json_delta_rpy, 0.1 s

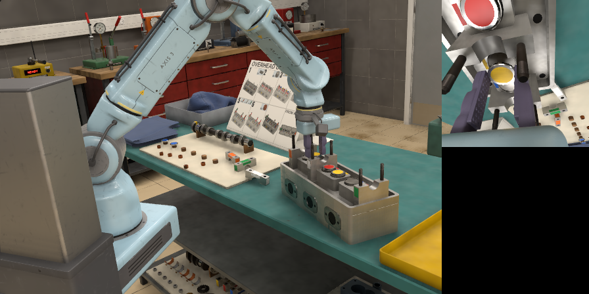R 404 -384 133, 0 0 -100, -68 74 0, 29. Base. Camera -688 -627 535, 87 39 -32, 38 -92 -9

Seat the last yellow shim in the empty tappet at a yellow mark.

{"arm": {"position": {"x": -0.6, "y": -0.9, "z": -1.3}, "grip": 0.01}}
